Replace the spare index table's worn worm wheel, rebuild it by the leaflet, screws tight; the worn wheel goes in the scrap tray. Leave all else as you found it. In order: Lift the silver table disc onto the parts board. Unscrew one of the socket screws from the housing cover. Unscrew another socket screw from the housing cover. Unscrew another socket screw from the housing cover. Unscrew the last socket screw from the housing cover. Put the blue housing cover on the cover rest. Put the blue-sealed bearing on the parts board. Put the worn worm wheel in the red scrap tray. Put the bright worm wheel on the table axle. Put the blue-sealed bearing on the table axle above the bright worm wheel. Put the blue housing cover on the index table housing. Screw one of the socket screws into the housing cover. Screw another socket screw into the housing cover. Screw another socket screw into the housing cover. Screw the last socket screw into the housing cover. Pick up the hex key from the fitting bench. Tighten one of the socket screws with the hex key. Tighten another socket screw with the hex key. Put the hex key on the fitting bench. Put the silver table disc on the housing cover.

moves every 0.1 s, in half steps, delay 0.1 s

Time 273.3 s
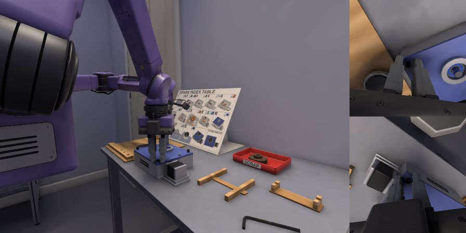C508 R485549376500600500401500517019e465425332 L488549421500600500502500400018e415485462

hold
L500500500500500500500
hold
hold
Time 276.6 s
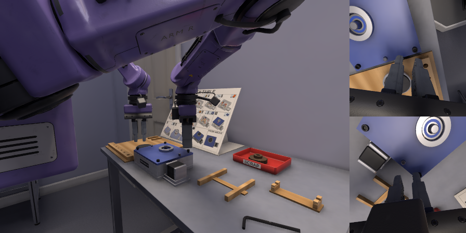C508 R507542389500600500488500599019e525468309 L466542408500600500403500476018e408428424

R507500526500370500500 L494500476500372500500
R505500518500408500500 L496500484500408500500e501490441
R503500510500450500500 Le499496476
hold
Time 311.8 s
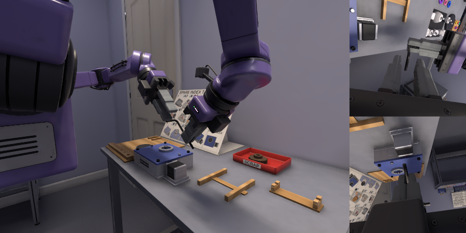C508 R505529362457571556421501439005e493430285 L496516370543571444544429444024e414480462

L519530476
hold
hold
hold
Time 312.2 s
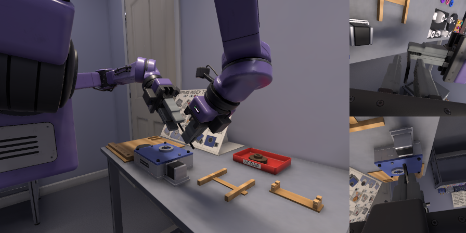C508 R505529362457571556421501439005e493430285 L499521366543571445543430443024e420482459

hold
L500500500500498500476
hold
hold
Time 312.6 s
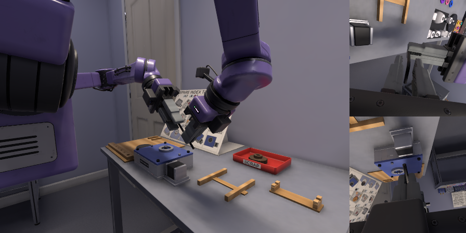C508 R505529362457571556421501439005e493430285 L499521366544571445543430444005e420482459

hold
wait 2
R500500500500500500519
hold
hold
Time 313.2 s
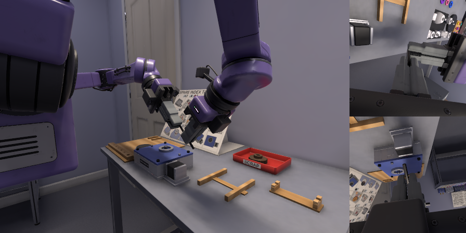C508 R505529362457571556421501439022e493430285 L499521366544571445543430444004e420482459

hold
R503492492499500503500e477478542
R512476480e443454590
R523460470e422448615
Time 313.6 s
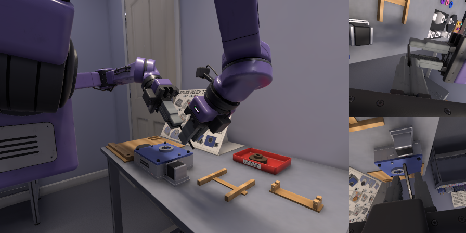C508 R505529362457571556421500438024e492429286 L499521366544571445544430444004e420482459

R528452467e425460607
R525460474501500497500e447478572
Re473490539
hold
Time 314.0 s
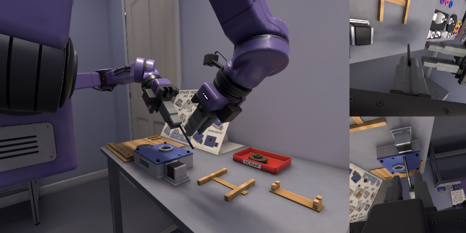C508 R509522357457571556421500439024e480422303 L499521366544571445543429444004e420482459

hold
hold
L479504511523502518500e514466484
L459510521545502535500e528426463
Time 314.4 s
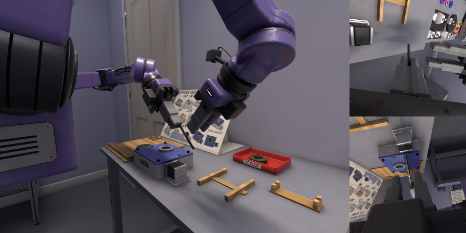C508 R510521356457571556421500439024e479421305 L499521366544571445544430444004e420482459

L445512529564500550500e540394439
L439510530571500553500e544386421
L436508533572500557500e546390406
L439504534568500553500e540404400
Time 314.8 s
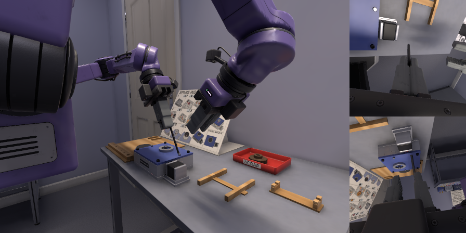C508 R510521356457571556421500439024e479422305 L492523370525592469556460427004e425468452

L455500526549500538500e529434422
L476498515527500522500
hold
hold
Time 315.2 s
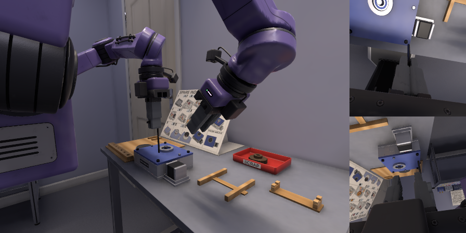C508 R510521356457571556421500439024e479422305 L483524374501600499561498421004e430455439

hold
L500500500
L499512498500504500500
L497530499500510500500
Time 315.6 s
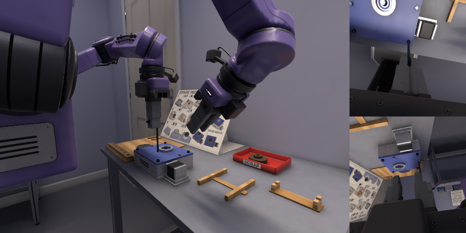C508 R510521356457571556421500439024e479422305 L483524374500600500561500421004e431455438

L498542501500518500500
L498538501499520498500
L499524503499526498500
L499510503499534498500
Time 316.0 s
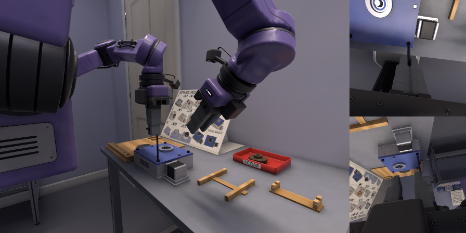C508 R510521356457571556421500439024e479422305 L483529374499600500554500416004e432458439

L497506504500542500500e505528513
L498506505500546500500
L500506504501548502500
L500506504501548502500
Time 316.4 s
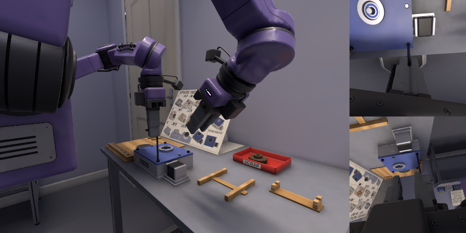C508 R510521356457571556421500439024e479422305 L483530375500600500535500406004e432462441

L500506504500548500500
L500506504500548500500
R500500500 L500506504500548500500e506530511
L500506504500546500500
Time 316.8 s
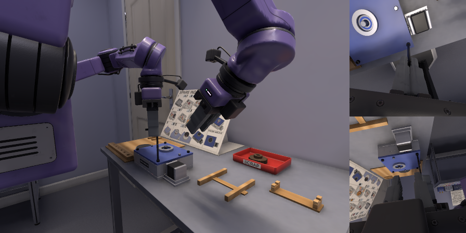C508 R510521356457571556421500439024e479422305 L483530375500600500508500400004e433465443

L500506504500546500500
L500506504500548500500
L502506504500548500500
L502504504501548502500e505530506
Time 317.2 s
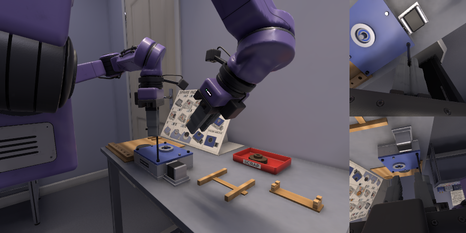C508 R510521356457571556421500439024e479421305 L483530376501600500481500402004e434470444

L502502504500546500500
L502502504500546500500
L502502504500548500500
L502502504500550500500
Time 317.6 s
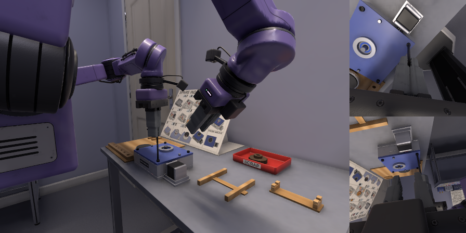C508 R510521356457571556421500439024e479422305 L483530377500600500455500411004e434474445

L502502504500544500500
L502502504500534500500
L501502502500526500500
L501502502500520500500
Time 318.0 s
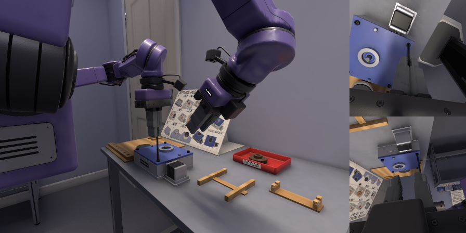C508 R510521356457571556421500439024e479422305 L483530377500600500435500424004e435477446

L501502502500518500500
L501502502500518500500e503516501
L501502502500520500500
L501502502500520500500
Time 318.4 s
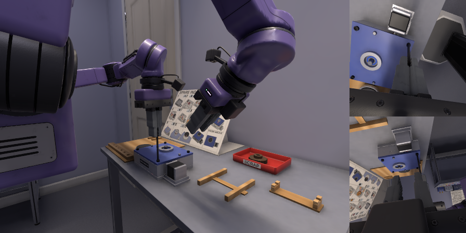C508 R510521356457571556421500439024e479422305 L483530377500600500428500430004e435478446

L501502502500520500500
L503502501500518500500
L503502501501520502500
L500500500500498500500
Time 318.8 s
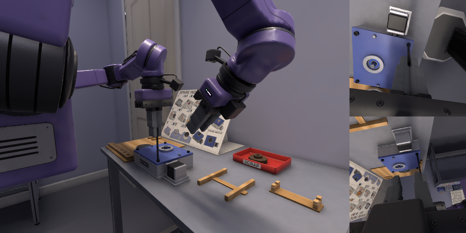C508 R510521356457571556421500439024e479422305 L483530377501600500422501437004e435480446

hold
hold
hold
hold
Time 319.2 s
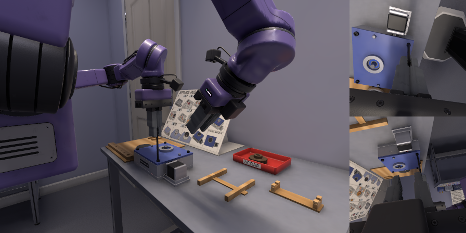C508 R510521356457571556421500439024e479422305 L483530377500600500422500437004e435480446

L500500500500490500500
L500500500500482500500
L499500498500474500500
L499498498500472500500
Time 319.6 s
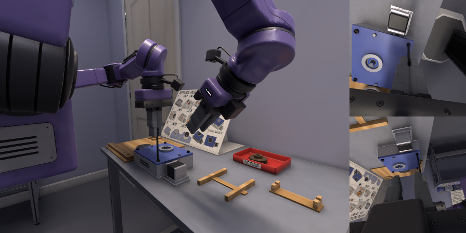C508 R510521356457571556421500439024e479422305 L483530377500600500427500432004e435479446

L499488498500480500500
L499478498
L500480500
hold
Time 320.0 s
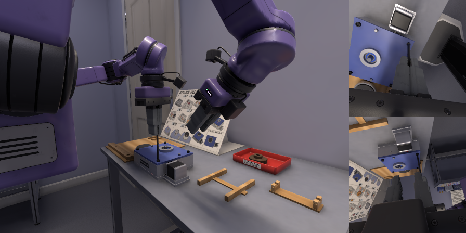C508 R510521356457571556421500439024e479422305 L483528377500600500434500425004e434476445

hold
L500498500
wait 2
L486492516500460500500e483480511
L470486534500422500500e461460525
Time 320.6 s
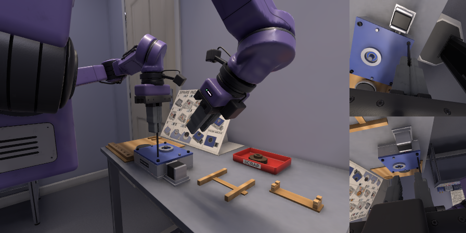C508 R510521356457571556421500439024e479422305 L483527377500600500434500425004e434475445

L459484551500392500500e442444535
L453488556500384500500e433442537
L451492557501382502500e431442532
L451494557501382502500e425446530
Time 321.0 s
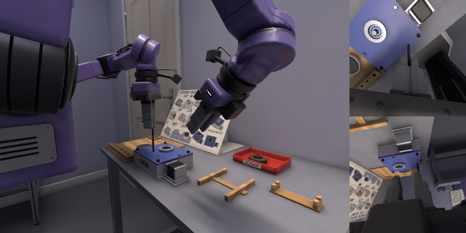C508 R510521356457571556421500439024e479422305 L478525384501600500481500402004e426467450

L451494557501382502500e423448524
L450494560500382500500e419450522
L450494560500380500500e417452518
L453494556500388500500e421460514
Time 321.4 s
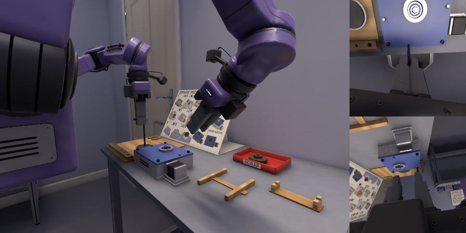C508 R510521356457571556421500439024e479422305 L469524394501600500548500412004e413458455

L467496540499420503500
L483498520501458502500
hold
L500500500
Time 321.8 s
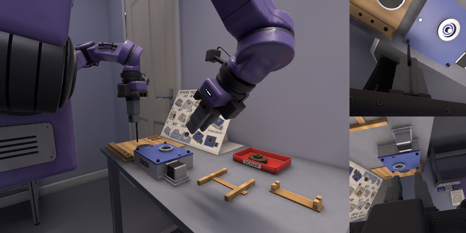C508 R510521356457571556421500439024e479422305 L463524401500600500585500448004e402453457

hold
hold
L498520501500508500500
L498538501498514501500
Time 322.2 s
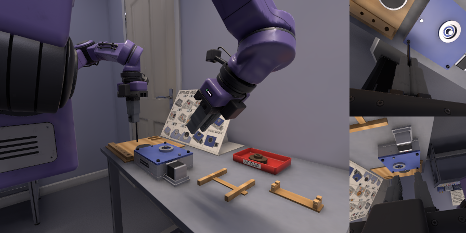C508 R510521356457571556421500439024e479422305 L463524401500600501586500449004e402453457

L498542501498520501500
L499532503500524500500
L499516503500530500500
L498506501500538500500
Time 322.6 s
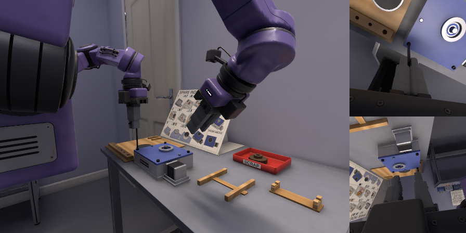C508 R510521356457571556421500439024e479421305 L463529401499600500580500441004e404456458

L497506504500544500500
L497506504500546500500e500526513
L497506504500548500500
L497506504500548500500
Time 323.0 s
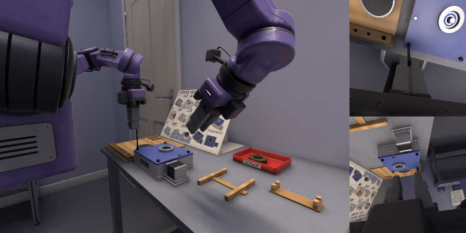C508 R510521356457571556421500439024e479421305 L462530402500600500564500424004e404459460

L498506505498548501500
L498506505498548501500
L500506504498546501500
L500506504500546500500e503526510
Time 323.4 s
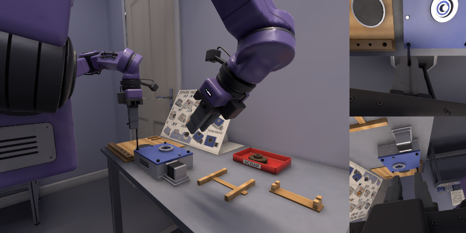C508 R510521356457571556421500439024e479422305 L462530402500600500541500409004e404463462

L500506504501546502500
L500506504500548500500
L500504504500548500500
L500500504500548500500
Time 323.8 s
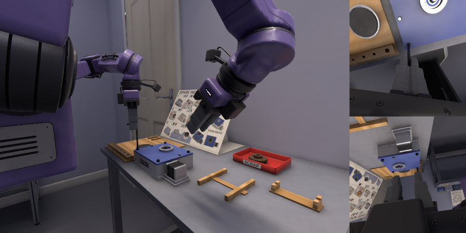C508 R510521356457571556421500439024e479421305 L462530403500600500515500401004e404466463

L500500504500548500500
L500500504500548500500
L500500504500548500500e501524506
L502500504500548500500
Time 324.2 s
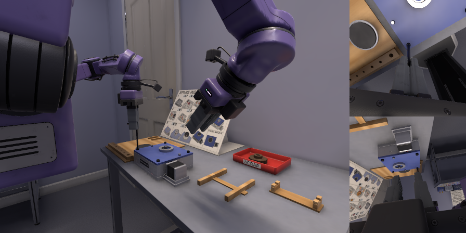C508 R510521356457571556421500439024e479421305 L462530403500600500487500401004e404469464

L502500504500548500500
L502500504500546500500
L501500502500538500500
L501500502500528500500
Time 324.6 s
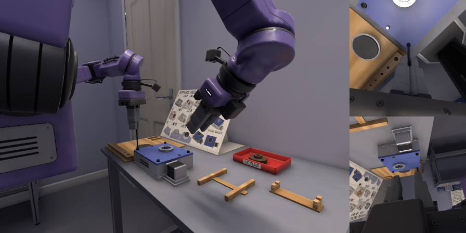C508 R510521356457571556421500439024e479422305 L462530404500600500461500408004e404472465

L501500502500522500500
L501500502500520500500
L501500502500518500500
L501500502500518500500
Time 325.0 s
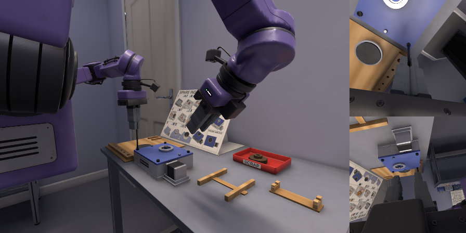C508 R510521356457571556421500439024e479422305 L462530404500600500449500414004e405474465

L501500502500518500500
L501500502500520500500
L501500502500520500500e502516504
L501500502500518500500
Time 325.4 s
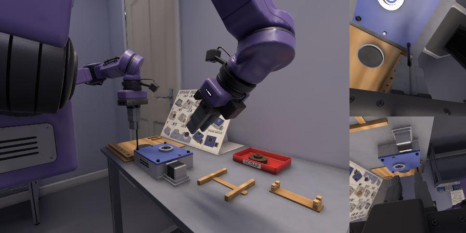C508 R510521356457571556421500439024e479422305 L462530405500600500441500419004e405475465

L500500500500498500500
L500500500500494500500
hold
hold
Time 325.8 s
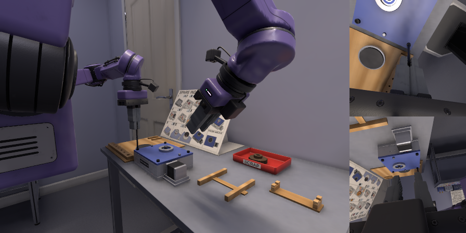C508 R510521356457571556421500439024e479422305 L462530405500600500439500420004e405476466

hold
L500500500500490500500
L499500498500480500500
L499500498500474500500
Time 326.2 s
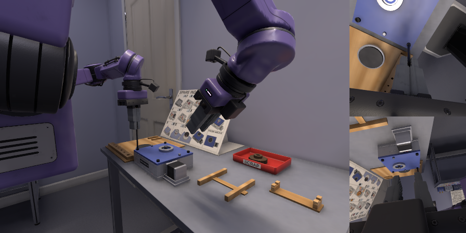C508 R510521356457571556421500439024e479422305 L462530405500600500442500419004e405476466

L499498498500474500500
L499488498500480500500
L499478498
L499480498
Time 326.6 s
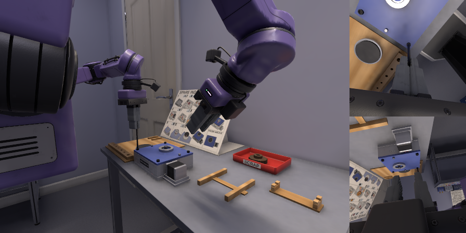C508 R510521356457571556421500439024e479422305 L462529404500600500454500411004e405473465

L500488500
hold
hold
hold
hold
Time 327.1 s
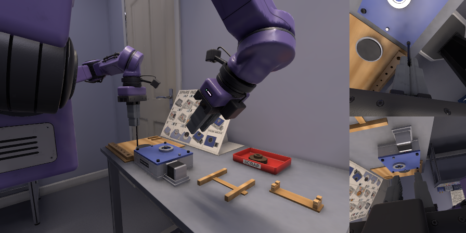C508 R510521356457571556421500439024e479422305 L462527404500600500455500411004e404471465

L516492510500462500500
L533486521500422500500
L551484530500392500500
L558488533502384499500e510460481
